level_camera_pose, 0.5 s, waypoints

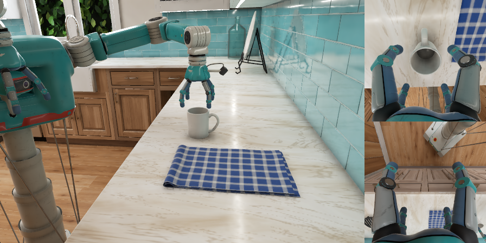R -402 168 601, 0 100 0, 81 0 58, 126, tips 0 -73 123, 72 0 123, 0 72 123, -72 0 123. L 45 269 898, -1 100 1, 54 1 -84, 111, tips 0 62 123, 62 0 123, 0 -62 123, -62 0 123. Camera 401, -1 36 93, 100 3 0
R399542400500600500581500558126t500500500i500500500m500500500r500500500 L511567475499600501554501416111t500500500i500500500m500500500r500500500

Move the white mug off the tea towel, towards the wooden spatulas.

L512568475499600501558501418111
